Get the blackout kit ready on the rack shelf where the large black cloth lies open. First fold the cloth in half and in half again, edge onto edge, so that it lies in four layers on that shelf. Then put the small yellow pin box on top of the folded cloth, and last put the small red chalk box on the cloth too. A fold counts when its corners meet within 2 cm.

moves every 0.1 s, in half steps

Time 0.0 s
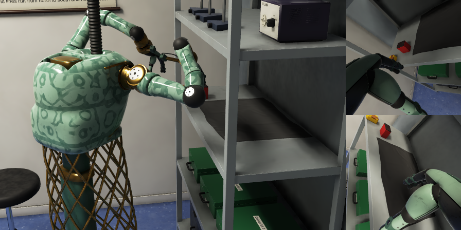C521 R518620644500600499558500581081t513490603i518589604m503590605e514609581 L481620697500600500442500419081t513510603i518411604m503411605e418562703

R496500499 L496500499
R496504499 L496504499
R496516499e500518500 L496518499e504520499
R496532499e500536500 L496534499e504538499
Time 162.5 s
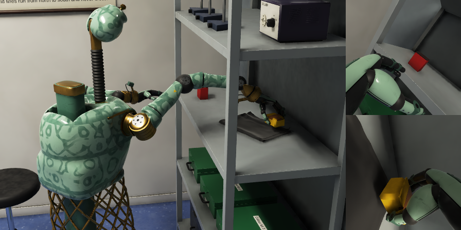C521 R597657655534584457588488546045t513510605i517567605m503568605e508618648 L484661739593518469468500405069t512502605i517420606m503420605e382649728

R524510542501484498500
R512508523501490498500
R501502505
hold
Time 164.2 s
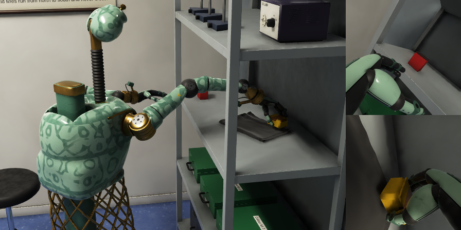C521 R601660659538584462583487555045t513510605i517567605m503568605e512622646 L484661739593518469468500405069t512502605i517420606m503420605e382649728

R504510498
R504510498
R502508497
R499504497
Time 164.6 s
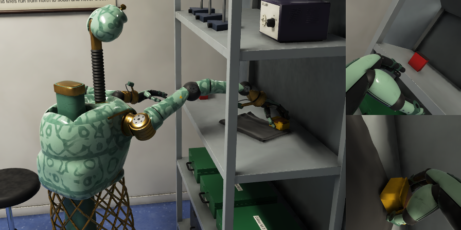C521 R602662659538584462583487555045t513510605i517567605m503568605e514624645 L485661739593518469468500405069t512502605i517420606m503420605e382649728

hold
Rt501515498i500490499m500494499
Rt500505500i500497500m500498500
Rt500499500i500501500m500501500
Rt500498500i500502500m500502500
Rt500497500i500503500m500503500
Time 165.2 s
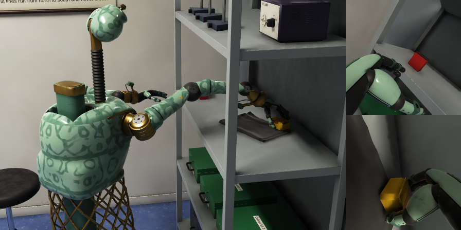C521 R603662659538584462583487555049t513508605i518569605m503570606e515625645 L484661739593518469468500405069t512502605i517420606m503420605e382649728

Rt500497500i500504500m500504500
Rt500492500i500509500m500508500
Rt500494500
hold
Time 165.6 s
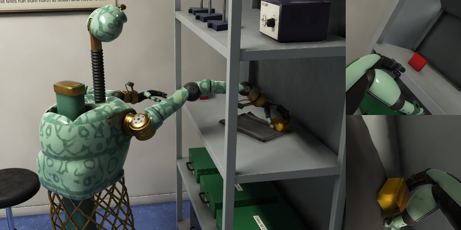C521 R603662659538584462583487555062t513502605i518577606m503577606e515625645 L484661739593518469468500405069t512502605i517420606m503420605e382649728

hold
hold
hold
R489476503t500499500i500501500m500501500
R484452511502500501500
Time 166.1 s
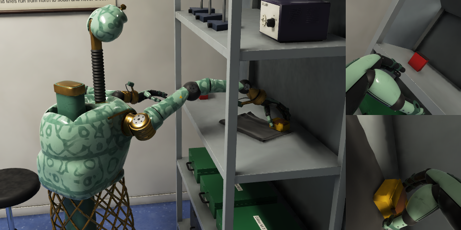C521 R602659660538584462583487555066t513500605i518579606m503578606e514624645 L485661739593518469468500405069t512502605i517420606m503420605e382649728

R471448522510500503500
R458456531518502508500
R443464541525504512500t500505500i500497500m500498499
R437470549531504514500t500501500i500499500m500499500
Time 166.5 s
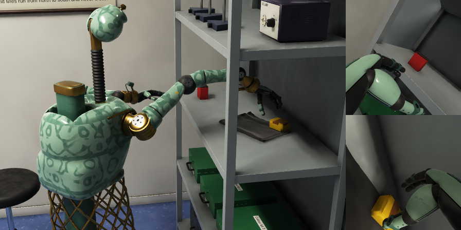C521 R593650668532591475585485551064t513502605i518578606m503578605e510618646 L484661739593518469468500405069t512502605i517420606m503420605e382649728

R436476550533504515500t500505500i500497500m500498500
R437482551533504515500t500498500i500501500m500501500e465480516
R442490552533506515500
R448496553533506515500
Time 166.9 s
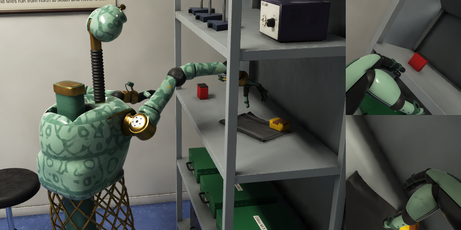C521 R580647681521598498588482543065t513501605i518578606m503578605e501612648 L484661739593518469468500405069t512502605i517420606m503420605e382649728

R453502553535504516500
R454504554535504516500
R454504554533504515500t500504500i500497500m500498500
R454504554533504515500t500501500i500500499m500499500
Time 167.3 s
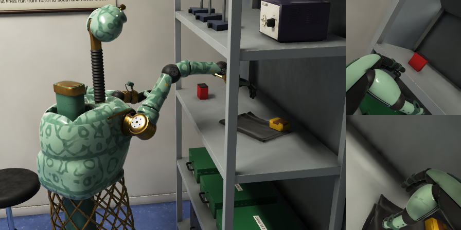C521 R570648695511597522592482536063t513502605i518577606m503578605e496609650 L484661739593518469468500405069t512502605i517420606m503420605e382649728

R454506554533504515500t500505500i500497500m500498500
R454506554533504515500t500499500i500502500m500501500
R454506554535504516500
R455506553535504516500i500501500m500501500
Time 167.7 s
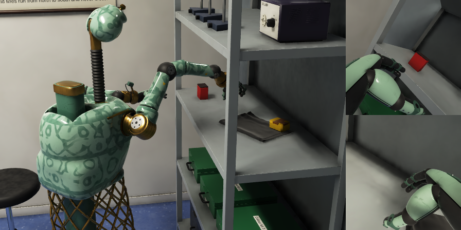C521 R560649708501589546595484528063t513502605i518578605m503578605e492607650 L484661740593518469468500405069t512502605i517420606m503420605e382649728

R455504553533504515500
R454506554533504515500
R454508554533504515500
R455508553535504516500
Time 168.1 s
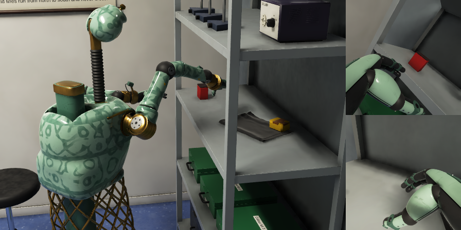C521 R550650722494574567597488521064t513501605i518577605m503578605e491606650 L484661740593518469468500405069t512502605i517420606m503420605e382649728

R454508554535504516500
R454510554533504515500t500499500
R454512554531504514500m500499500
R457508554533504515500
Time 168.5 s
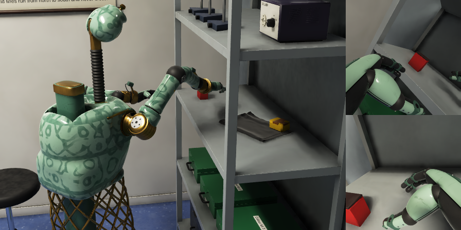C521 R540651735490555583599495515064t512501605i518577605m503578605e501609646 L484661740593518469468500405069t512502605i517420606m503420605e382649728

R457504554535504516500
R459504550533504515500t500501500
R473504530521502508500
R489500507
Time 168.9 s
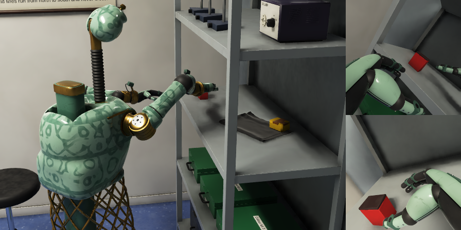C521 R533652745489538592599500512063t513501605i518577605m503577605e507618649 L484661740593518469468500405069t512502605i517420606m503420605e382649728

hold
hold
hold
hold
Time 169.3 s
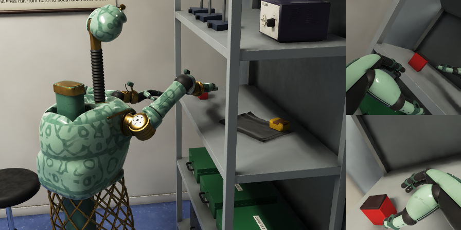C521 R533651745489537592599500512063t513501605i518577605m503577605e507618649 L484661740593518469468500405069t512502605i517420606m503420605e382649728

R502502497
R503502495
hold
hold
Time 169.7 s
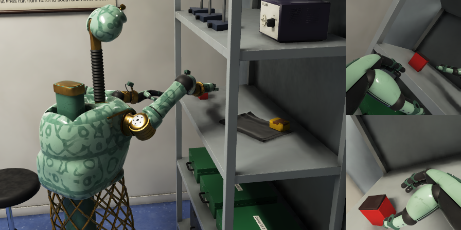C521 R534652745488538592599500513063t513501605i518577605m503577605e508619649 L484661740593518469468500405069t512502605i517420606m503420605e382649728

hold
R497508521t500499500i500499500
R494518545t500504500i500496500m500498500
R493520552t500502500i500498500
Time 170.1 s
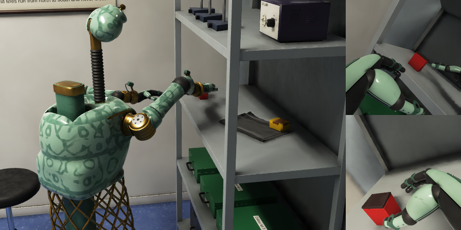C521 R533654751488538592599500513060t513503605i518575605m503576605e505622654 L484661740593518469468500405069t512502605i517420606m503420605e382649728

R494516545t500503500i500498500
R493512535t500509500i500494500m500496500
R494508526t500501500i500498500m500499500
R493508524t500506500i500495500m500497500
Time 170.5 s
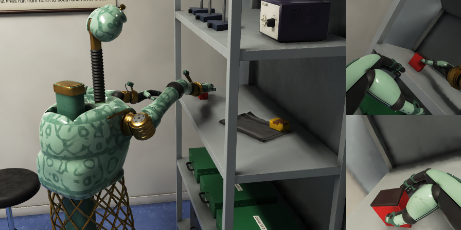C521 R532657760488538592599500513052t513508605i518571605m503574605e499629663 L484661740593518469468500405069t512502605i517420606m503420605e382649728

R492508521t500497499i500503500m500501500
R495506509
Rt500496500m500501500
Rt500498500i500501500
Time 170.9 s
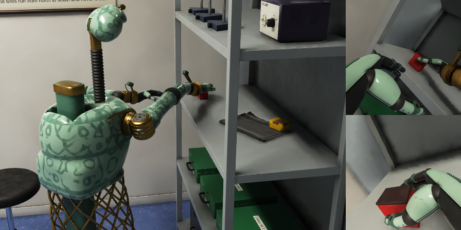C521 R532658764488538592599500513056t513505604i518574605m503574605e496637667 L484661740593518469468500405069t512502605i517420606m503420605e382649728

R497500489
hold
Rt500505500i500495500m500495500
hold
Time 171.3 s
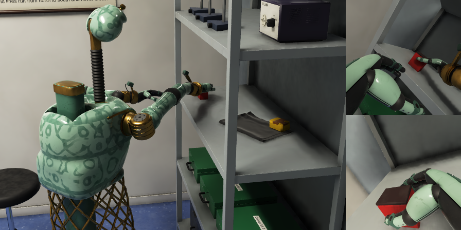C521 R532658764488537592599500513052t513507604i518571605m503572605e496637667 L484661740593518469468500405069t512502605i517420606m503420605e382649728

Rt500505500m500495500
Rt500505500i500495500m500495500
Rt500504500i500495500m500495500
Rt500504500i500495500m500495500
